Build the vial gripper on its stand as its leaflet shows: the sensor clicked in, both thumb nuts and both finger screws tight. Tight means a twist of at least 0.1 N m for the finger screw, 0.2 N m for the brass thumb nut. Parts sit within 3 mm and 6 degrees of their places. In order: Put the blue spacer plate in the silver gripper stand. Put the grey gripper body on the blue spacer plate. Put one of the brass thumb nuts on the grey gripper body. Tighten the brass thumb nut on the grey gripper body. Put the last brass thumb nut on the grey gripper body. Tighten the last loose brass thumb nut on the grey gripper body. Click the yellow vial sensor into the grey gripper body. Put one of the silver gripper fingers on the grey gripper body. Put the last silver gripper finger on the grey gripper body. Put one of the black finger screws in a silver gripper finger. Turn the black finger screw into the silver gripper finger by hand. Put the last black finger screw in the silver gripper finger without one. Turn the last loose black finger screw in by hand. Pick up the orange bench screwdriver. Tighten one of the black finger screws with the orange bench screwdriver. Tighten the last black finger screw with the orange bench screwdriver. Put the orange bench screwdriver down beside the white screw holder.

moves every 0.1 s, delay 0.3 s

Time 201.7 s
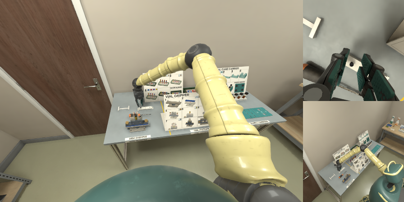C543 R474671424500600500592500538023e559542373

hold
hold
hold
R500500499500500500496
hold
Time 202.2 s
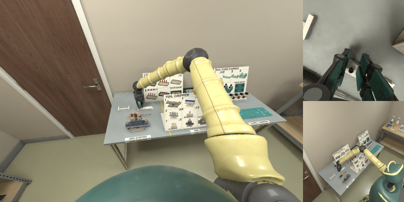C543 R474677424500600500592500538024e557547374

R500500500500500500477
hold
hold
hold
hold
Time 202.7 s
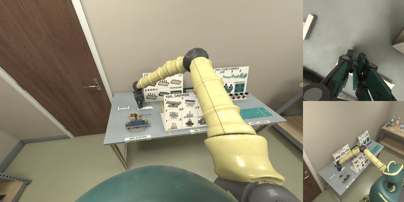C543 R475677424500600500592500538010e557547374

hold
R500488500500498500500
R498475499500495500500
R491463493500489500500e505481495
R483457487500482500500e504479494
R475455484500478499500e498479494
R471456481500476499500e494480494
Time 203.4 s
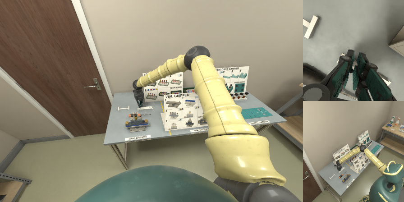C543 R475674424499600500592500540010e559544373

R469458478499476499500e492482494
R470458476499476500500e492482494
R471464470500475500500e492483494
R474472462500474500500e494484494
R482485453500476500500e497487495
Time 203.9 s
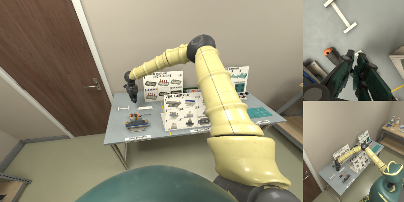C543 R462649415500600501568500574010e557533370

R491494447499477500500e502489495
R503499444499476500500e510491496
R513500447499475500500e518492496
R520501451499475500500e522494497
R521503457499477500500e521497498
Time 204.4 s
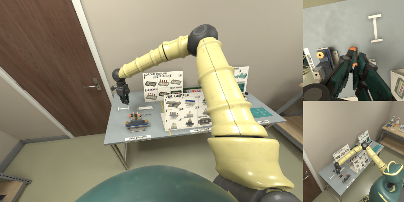C543 R451636393500600501528499596010e555524367

R516507470499485500500e513500499
R510513482e505503501
R505514491499499499500e499505502
R501511497e498506503
R500506500
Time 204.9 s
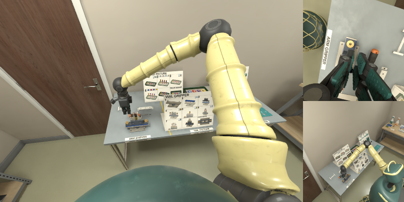C543 R459638370499600501487499599010e564521366

hold
hold
hold
R501501500
R502502500
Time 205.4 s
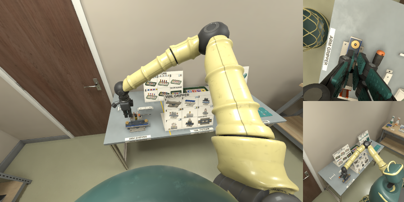C543 R461642367500600500486500599010e564523366

R503504500
R502505500
R500505500
R499505500
R499506499
R500506499
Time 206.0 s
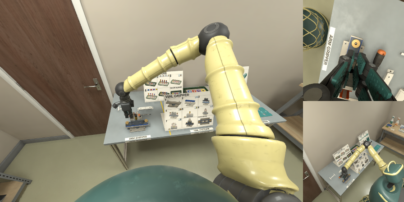C543 R462644368500600500486500599010e564523367

R500505500
R500503501
R500502500
R500502500
R501503500
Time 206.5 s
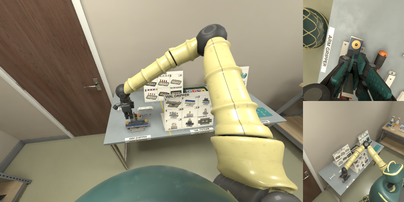C543 R462647367500600500486500599010e563525367

R500503500
R500500500
hold
hold
hold
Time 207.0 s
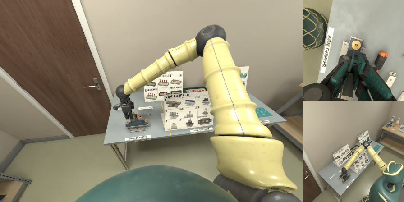C543 R461648367500600500486500599010e563525368

hold
hold
R501500500500500500514
R501500500501500500504
hold
R500500500500500500500
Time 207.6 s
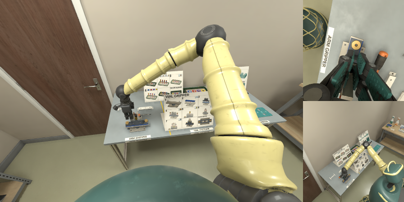C543 R461648367500600500486500599010e563525367

R499501499
R499501497
R500500495
R504499498
R508499501
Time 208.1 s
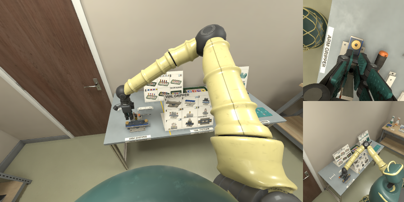C543 R461648367500600500486500599014e562525367

R506500503
R500500505
R494501505
R489501502
R489500499e491502501
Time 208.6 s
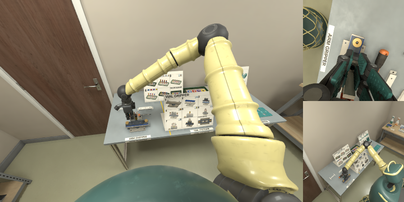C543 R463648368499600500486500599014e564524367

R493500496e496502501
R501500495
R507499495
R510499499
R510500502
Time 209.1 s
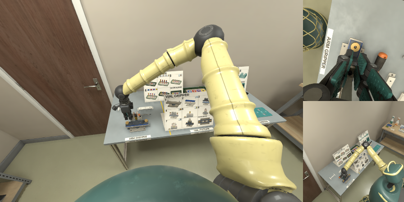C543 R460648367500600500487500599014e561525367

R505500504
R498500505
R493501504
R489500501
R490500498
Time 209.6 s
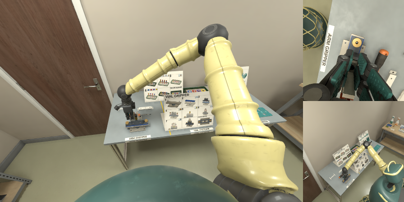C543 R463648368499600500486500599014e564524367

R494500496
R502500495e502500500
R508500496e508500500
R511500500e510500499
R510499502e509501499
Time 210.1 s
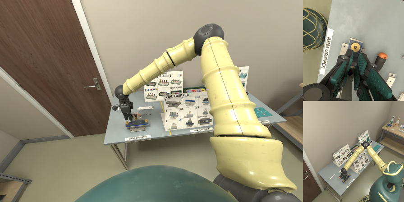C543 R460649367500600500486500599014e561524367

R504499504e504501500
R497500505e497501501
R492501504e492503502
R488501500e489503502
R490500497
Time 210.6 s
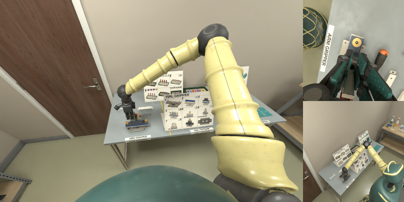C543 R463648368499600500486499599014e564524367

R496500495
R504500495
R509499497
R511500500
R509500503
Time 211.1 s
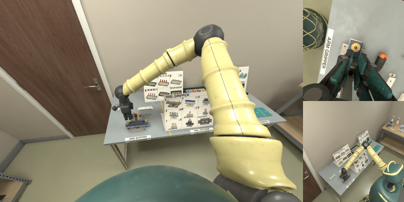C543 R460649367500600500486500599014e561525367

R502499505
R496500505
R491501503e492504502
R488500500e490503501
R491500497e492500500
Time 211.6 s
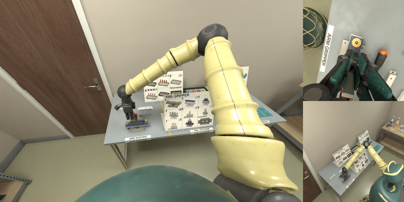C543 R463649368499600500486500599014e564524367

R498500495e498498499
R505499495e504498499
R509499498e508499499
R508500501e507500500
R504500502e504501500
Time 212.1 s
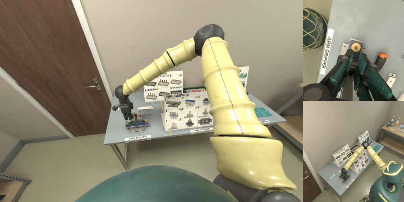C543 R460648367500600500486500599014e561524367

R501500502e501501500
Re500501500
hold
hold
R499499502
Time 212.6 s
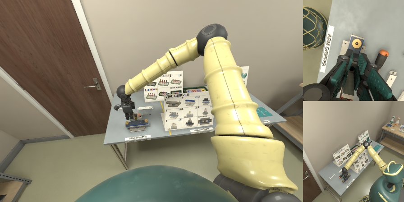C543 R463648368500600500486500599014e563524367

R497500504
R493500502
R490500499
R493500497
R499500495
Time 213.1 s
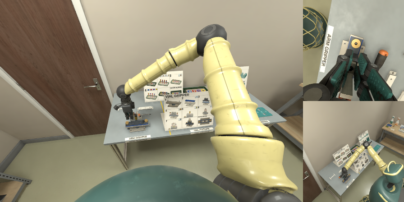C543 R462648368500600500487500599015e563525367

R506499495
R511499498e510500500
R510500502e511503501
R506500504
R498500505
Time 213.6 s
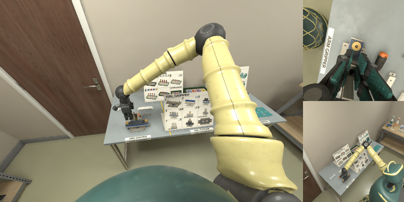C543 R461648367500600501486499599015e561524367

R493500505
R490500501
R489500498
R494500496
R502500494
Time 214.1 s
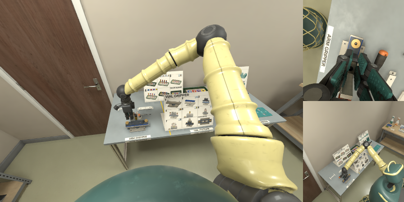C543 R462649368500600500486500599015e563525368

R509499496
R512499500e512502500
R509499503
R503499505
R496500505
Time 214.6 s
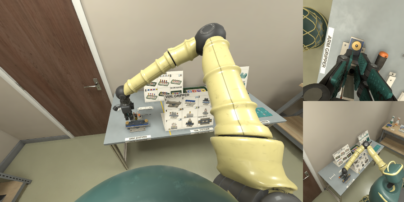C543 R462648367500600501486499599014e562524367

R491501503
R489501500
R491501497
R497501495
R505501494
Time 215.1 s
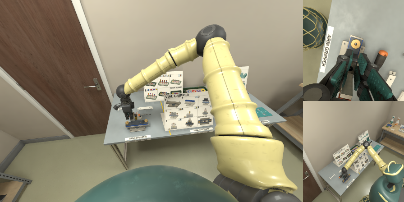C543 R461648368500600500486500599015e562525368

R510499498
R512499501
R507499504e508503501
R501499506e504505502
R494500504
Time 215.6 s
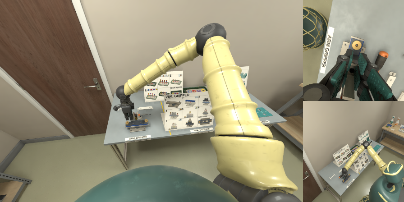C543 R462649367500600501486499599014e562524367

R489501501
R489501498
R493501496
R501501495
R508499496
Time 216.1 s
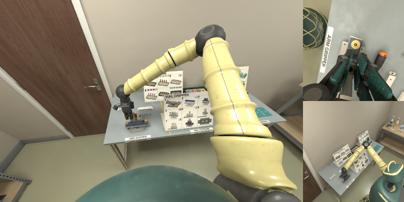C543 R461648368500600500486500599014e562525368

R511499500
R510500502
R504500504
R497500506
R492500504e493504502
